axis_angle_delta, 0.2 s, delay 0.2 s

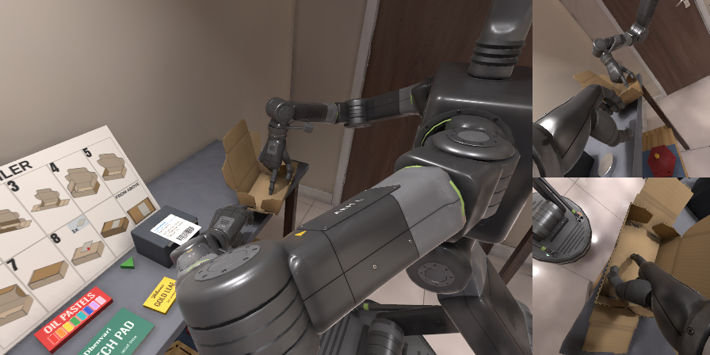R 449 -139 837, -3 -51 -86, 5 86 -51, 3, tips 56 75 94, 27 144 96, 5 40 64, -10 37 59, -24 37 54. L 396 188 850, 11 -55 -83, -16 81 -56, 42, tips 15 -18 124, 21 -76 125, 4 -75 125, -12 -76 122, -28 -78 109. Base. Camera 97 631 1364, 40 -74 -55, -88 -48 1

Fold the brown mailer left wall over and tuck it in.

right position: 0.0 -0.5 -0.5; rotation: -1.00 0.00 -0.05 2.4; gripper: 0.0; thumb: -0.2 -0.1 0.2; index: -0.2 -1.0 1.0; middle: 0.0 0.0 0.0; ring: 0.0 -0.1 0.0; little: 0.0 -0.1 0.0
left position: 0.1 -0.7 0.2; gripper: 4.3; thumb: 0.0 0.0 0.0; index: 0.0 0.0 0.0; middle: 0.0 0.0 0.0; ring: 0.0 0.0 -0.1; little: 0.0 0.0 0.0
base: 0.0 0.0 0.0
